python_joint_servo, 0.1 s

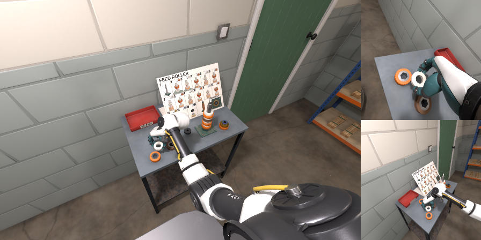R joints 24 1 77 29 -77 -38, 537 -145 61, -8 9 -99, 76 64 0, 43, tips 15 17 124, 24 74 125, 6 75 125, -10 43 56, -22 42 51. Torso joints 430. Base. Head -26 46. Camera 65 -39 753, 61 -31 -73, -45 -90 0
arm.servo_j([0.423, 0.010, 1.350, 0.503, -1.339, -0.671])
arm.gripper.move(0.043)
arm.move_thumb(0.015, 0.017, 0.124)
arm.move_index(0.024, 0.074, 0.125)
arm.move_middle(0.006, 0.075, 0.125)
arm.move_ring(-0.010, 0.043, 0.056)
arm.move_little(-0.022, 0.042, 0.051)
torso.move(0.430)
base.move(0.000, 0.000, 0.000)
head.move(-0.462, 0.811)

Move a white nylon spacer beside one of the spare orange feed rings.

arm.servo_j([0.405, -0.003, 1.374, 0.489, -1.343, -0.665])
arm.gripper.move(0.028)
arm.move_thumb(0.016, 0.035, 0.120)
arm.move_index(0.023, 0.065, 0.123)
arm.move_middle(0.006, 0.066, 0.122)
arm.move_little(-0.021, 0.041, 0.052)
